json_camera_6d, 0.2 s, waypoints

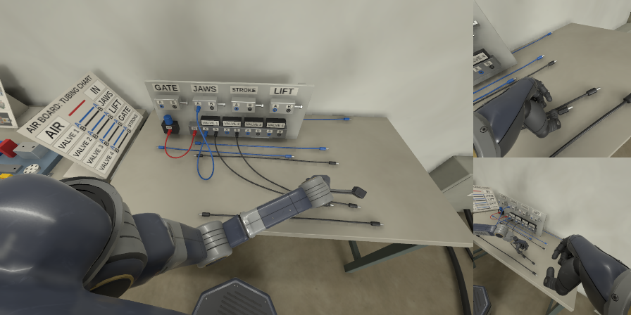R 573 118 217, -40 43 81, -13 -90 42, 10, tips 17 29 106, 18 64 108, 6 44 74, -10 40 66, -21 39 59. L 323 144 679, 36 67 65, -27 74 -62, 9, tips 17 -30 106, 18 -65 108, 6 -43 74, -10 -40 66, -22 -39 60. Base. Head 24 50. Camera 1514, 0 -64 -77
{"right": {"position": [0.573, 0.118, 0.217], "rotation": [-0.906, -0.060, -0.419, -0.133, -0.900, 0.416], "gripper": 0.010, "thumb": [0.017, 0.029, 0.106], "index": [0.018, 0.064, 0.108], "middle": [0.006, 0.044, 0.074], "ring": [-0.010, 0.040, 0.066], "little": [-0.021, 0.039, 0.059]}, "left": {"position": [0.323, 0.144, 0.679], "rotation": [0.892, -0.051, -0.449, -0.268, 0.740, -0.617], "gripper": 0.009, "thumb": [0.017, -0.030, 0.106], "index": [0.018, -0.065, 0.108], "middle": [0.006, -0.043, 0.074], "ring": [-0.010, -0.040, 0.066], "little": [-0.022, -0.039, 0.060]}, "base": [0.000, 0.000, 0.000], "head": [0.419, 0.872]}

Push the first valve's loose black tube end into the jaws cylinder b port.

{"right": {"position": [0.573, 0.118, 0.217], "rotation": [-0.906, -0.060, -0.418, -0.133, -0.899, 0.416], "gripper": 0.009, "thumb": [0.017, 0.030, 0.106], "index": [0.018, 0.064, 0.108], "middle": [0.006, 0.044, 0.074], "ring": [-0.010, 0.040, 0.066], "little": [-0.022, 0.040, 0.059]}, "left": {"position": [0.335, 0.162, 0.692], "rotation": [0.895, -0.057, -0.443, -0.260, 0.741, -0.619], "gripper": 0.004, "thumb": [0.018, -0.035, 0.104], "index": [0.019, -0.060, 0.106], "middle": [0.006, -0.043, 0.072], "ring": [-0.010, -0.040, 0.064], "little": [-0.021, -0.040, 0.058]}, "base": [0.000, 0.000, 0.000], "head": [0.419, 0.872]}
